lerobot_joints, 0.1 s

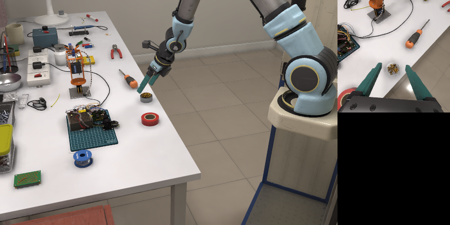R joints 98 38 -5 118 140 10 34, 61 -707 61, -3 -52 -85, -100 6 0, 68. Torso joints 605. Camera 1126 -53 685, -76 -40 -51, -47 89 0
{"j1.pos": 97.7, "j2.pos": 38.0, "j3.pos": -4.6, "j4.pos": 118.2, "j5.pos": 140.0, "j6.pos": 10.0, "j7.pos": 34.4, "grip.pos": 85, "t1.pos": 605.3}

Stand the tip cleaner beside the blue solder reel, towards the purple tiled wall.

{"j1.pos": 96.7, "j2.pos": 39.0, "j3.pos": -5.7, "j4.pos": 118.1, "j5.pos": 140.7, "j6.pos": 11.1, "j7.pos": 34.1, "grip.pos": 85, "t1.pos": 605.2}
